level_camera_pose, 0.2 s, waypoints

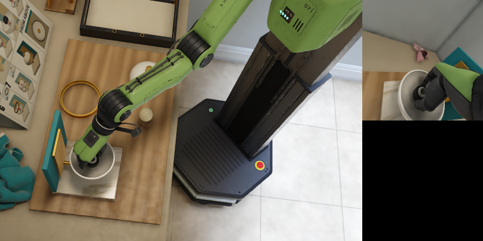R -77 1219 408, 0 100 0, -69 0 -72, 25, tips 15 19 125, 15 73 126, 6 45 69, -10 42 62. Base. Camera 1357, 14 90 41, 99 -15 0
R481805352500600500431500428025t500500500i500500500m500500500r500500500 B500500500

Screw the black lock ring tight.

R481805352500600500431500428028t492498500i508501500m500500499
